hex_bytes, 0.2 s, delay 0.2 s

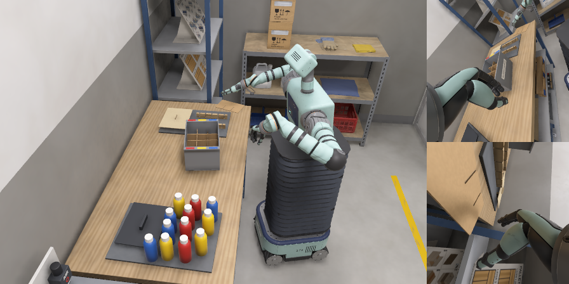R 84 1238 2227, -61 60 51, -73 -17 -66, 81, tips 13 -11 103, 18 88 105, 3 89 105. L 193 1025 1377, -5 100 3, 60 6 -79, 12, tips 12 -27 105, 17 -52 105, 4 -51 106. Base. Camera 1307, -1 60 80, 100 1 0

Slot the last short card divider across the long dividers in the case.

80C7EC7ED7216E66DC000800800800800800800800800800800800800800800800DAB800800800800800800800800800800800800
